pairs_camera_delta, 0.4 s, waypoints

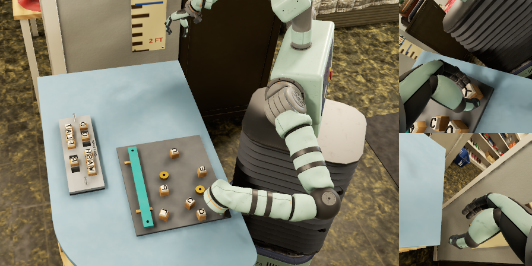R -87 -387 1951, -7 69 72, -95 -27 17, 47, tips 12 10 104, 17 70 105, 4 69 105. L 71 228 1559, -7 69 72, -14 70 -70, 33, tips 13 -17 104, 18 -62 105, 4 -62 105. Base. Camera 1308, 8 -69 -72

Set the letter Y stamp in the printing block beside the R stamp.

R: position x=+0 y=+0 z=+0 grip=-1 thumb thumb_x=+0 thumb_y=+0 thumb_z=+0 index index_x=+0 index_y=-1 index_z=+0 middle middle_x=+0 middle_y=+0 middle_z=+0 | L: position x=+0 y=+0 z=+0 grip=-11 thumb thumb_x=+0 thumb_y=-6 thumb_z=+0 index index_x=+0 index_y=+6 index_z=+0 middle middle_x=+0 middle_y=+7 middle_z=+0 | base forward=+0 left=+0 turn_left=+0.0
